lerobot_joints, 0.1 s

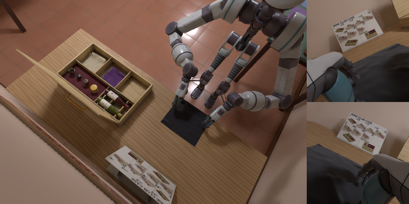R joints 42 42 -39 120 11 -64 57, 677 -141 850, 26 17 -95, 97 -1 26, 56, tips 22 21 153, 30 98 155, 5 98 155. L joints 41 34 -37 119 9 -66 52, 678 95 850, 25 -18 -95, -97 2 -26, 56, tips 22 -21 153, 30 -98 155, 5 -98 155. Torso joints 482. Base. Camera 1333 -40 2197, -37 -17 -91, -58 81 8
{"right_j1.pos": 42.2, "right_j2.pos": 41.7, "right_j3.pos": -39.0, "right_j4.pos": 120.3, "right_j5.pos": 10.6, "right_j6.pos": -63.7, "right_j7.pos": 56.7, "right_grip.pos": 47, "right_thumb_x.pos": 21.5, "right_thumb_y.pos": 21.2, "right_thumb_z.pos": 153.2, "right_index_x.pos": 30.1, "right_index_y.pos": 97.5, "right_index_z.pos": 154.6, "right_middle_x.pos": 5.4, "right_middle_y.pos": 97.8, "right_middle_z.pos": 154.6, "left_j1.pos": 40.9, "left_j2.pos": 34.4, "left_j3.pos": -37.2, "left_j4.pos": 119.5, "left_j5.pos": 8.7, "left_j6.pos": -66.0, "left_j7.pos": 51.5, "left_grip.pos": 47, "left_thumb_x.pos": 22.0, "left_thumb_y.pos": -21.1, "left_thumb_z.pos": 153.0, "left_index_x.pos": 30.1, "left_index_y.pos": -97.5, "left_index_z.pos": 154.6, "left_middle_x.pos": 5.3, "left_middle_y.pos": -97.9, "left_middle_z.pos": 154.9, "t1.pos": 482.4, "forward.pos": 0.0, "left.pos": 0.0, "turn_left.pos": 0.0}

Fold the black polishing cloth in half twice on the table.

{"right_j1.pos": 40.8, "right_j2.pos": 41.9, "right_j3.pos": -38.9, "right_j4.pos": 121.4, "right_j5.pos": 9.4, "right_j6.pos": -63.7, "right_j7.pos": 57.3, "right_grip.pos": 58, "right_thumb_x.pos": 20.2, "right_thumb_y.pos": 7.4, "right_thumb_z.pos": 153.2, "right_index_x.pos": 30.0, "right_index_y.pos": 97.5, "right_index_z.pos": 154.6, "right_middle_x.pos": 5.5, "right_middle_y.pos": 97.1, "right_middle_z.pos": 154.5, "left_j1.pos": 39.7, "left_j2.pos": 34.8, "left_j3.pos": -37.1, "left_j4.pos": 120.3, "left_j5.pos": 7.8, "left_j6.pos": -65.7, "left_j7.pos": 51.9, "left_grip.pos": 59, "left_thumb_x.pos": 18.9, "left_thumb_y.pos": -7.4, "left_thumb_z.pos": 153.6, "left_index_x.pos": 30.1, "left_index_y.pos": -97.5, "left_index_z.pos": 154.7, "left_middle_x.pos": 5.3, "left_middle_y.pos": -98.0, "left_middle_z.pos": 154.9, "t1.pos": 481.5, "forward.pos": 0.0, "left.pos": 0.0, "turn_left.pos": 0.0}
